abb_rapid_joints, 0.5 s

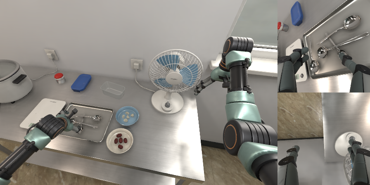R joints 58 0 58 0 -116 -90, 657 -237 232, 0 0 -100, 0 100 0, 126, tips 0 -75 146, 12 74 147, -12 74 147. L joints -18 43 114 14 -62 83, 473 445 70, 57 25 -78, -34 -79 -50, 80, tips 0 49 146, 12 -48 147, -12 -48 147. Torso joints 806. Camera 133 17 718, 68 13 -72, 19 -98 0
T_ROB_R: MoveAbsJ [57.6,0.0,58.1,0.0,-115.7,-90.0], vmax, fine, tool0;
T_ROB_R: g_MoveTo 126.1;
T_ROB_R: Set_thumb [0.0,-74.9,145.6];
T_ROB_R: Set_index [11.5,73.6,146.7];
T_ROB_R: Set_middle [-11.5,73.6,146.7];
T_ROB_L: MoveAbsJ [-17.5,43.1,114.5,13.6,-61.9,82.8], vmax, fine, tool0;
T_ROB_L: g_MoveTo 80.3;
T_ROB_L: Set_thumb [0.0,49.4,145.7];
T_ROB_L: Set_index [11.5,-48.0,146.9];
T_ROB_L: Set_middle [-11.5,-48.0,146.9];
Set_torso [805.7];

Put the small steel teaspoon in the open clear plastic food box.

T_ROB_L: MoveAbsJ [-17.9,40.5,112.9,11.0,-60.2,81.5], vmax, fine, tool0;
T_ROB_L: g_MoveTo 80.6;
T_ROB_L: Set_thumb [0.0,49.5,145.6];
T_ROB_L: Set_index [11.5,-48.4,146.9];
T_ROB_L: Set_middle [-11.5,-48.4,146.9];
